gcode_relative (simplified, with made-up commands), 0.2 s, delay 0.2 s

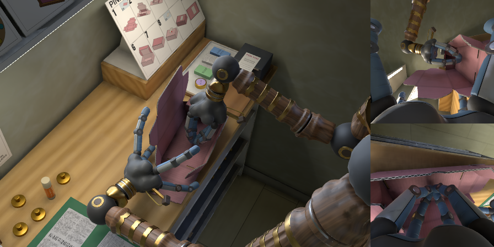R 586 -72 829, 13 29 -95, 55 78 31, 0, tips 0 -8 179, 10 1 179, 1 11 181, -9 2 180. L 585 63 933, -20 -98 9, -70 8 -70, 195, tips 0 138 159, 137 0 162, 0 -138 162, -137 0 162. Base. Camera 171 737 1983, 32 -56 -77, -85 -53 4

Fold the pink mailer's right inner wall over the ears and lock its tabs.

T1 G91 G1 X0.2 Y0.1 Z-2.2
T2 G91 G1 X-1.3 Y-7.2 Z-1.1 A0.1 B0.0 C4.4 S195.4
